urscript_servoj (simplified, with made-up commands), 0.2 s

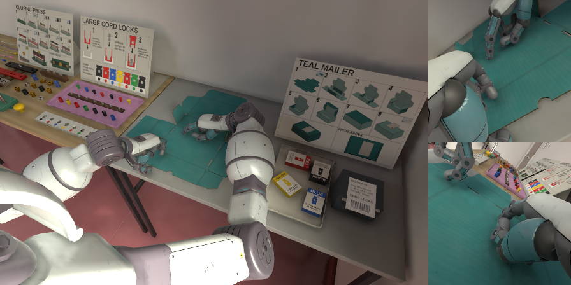R joints 49 21 -31 72 85 -73 -75, 715 -55 787, 2 32 -95, 4 95 32, 0, tips 44 96 117, 40 139 148, 7 50 80. L joints 19 22 -37 124 -8 -80 41, 528 46 810, 10 0 -100, -99 4 -10, 35, tips 23 -20 139, 23 -96 142, 8 -54 93. Torso joints 523. Base. Camera 109 -414 1548, 59 30 -74, 43 -90 -3
right: servoj([0.8503, 0.3730, -0.5342, 1.2647, 1.4854, -1.2794, -1.3051])
right: rq_move(255)
right: set_thumb([0.044, 0.096, 0.117])
right: set_index([0.040, 0.139, 0.148])
right: set_middle([0.007, 0.050, 0.080])
left: servoj([0.3379, 0.3755, -0.6390, 2.1719, -0.1365, -1.3958, 0.7075])
left: rq_move(180)
left: set_thumb([0.023, -0.020, 0.139])
left: set_index([0.023, -0.096, 0.142])
left: set_middle([0.008, -0.054, 0.093])
set_torso([0.523])
set_base([0.000, 0.000, 0.0000])

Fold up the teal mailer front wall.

right: servoj([0.8506, 0.3623, -0.5422, 1.2352, 1.4726, -1.2683, -1.3248])
right: set_thumb([0.045, 0.096, 0.117])
right: set_index([0.040, 0.135, 0.150])
left: servoj([0.3357, 0.3759, -0.6376, 2.1576, -0.1363, -1.3789, 0.7102])
left: rq_move(179)
left: set_thumb([0.023, -0.020, 0.140])
left: set_middle([0.008, -0.054, 0.094])
